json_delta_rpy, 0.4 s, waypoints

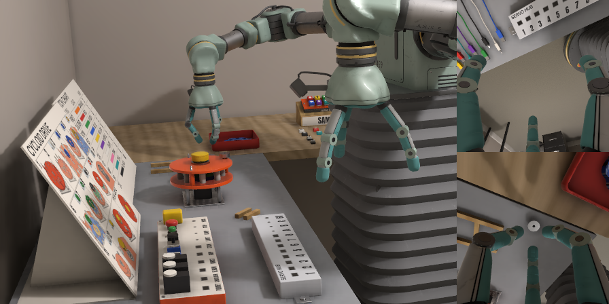R 450 -428 63, -1 0 -100, -97 24 1, 33, tips 0 -25 147, 21 12 146, -21 12 147. L 378 508 209, 0 0 -100, 0 -100 0, 142, tips 0 82 147, 71 -41 147, -71 -41 147. Base. Camera 781 1525 494, -19 -95 -23, -98 21 -6

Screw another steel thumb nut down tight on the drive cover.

{"right": {"position": {"x": -2.2, "y": -0.4, "z": -48.2}, "rotation": {"roll": -0.1, "pitch": -0.5, "yaw": 4.9}, "thumb": {"thumb_x": 0.0, "thumb_y": 0.8, "thumb_z": 0.1}, "index": {"index_x": -0.7, "index_y": 0.0, "index_z": -0.1}, "middle": {"middle_x": 0.1, "middle_y": -0.1, "middle_z": 0.0}}, "left": {"position": {"x": -0.3, "y": 0.3, "z": 0.0}, "rotation": {"roll": 0.0, "pitch": 0.1, "yaw": 0.0}}, "base": {"forward": 0.2, "left": 0.1, "turn_left": 0.0}}
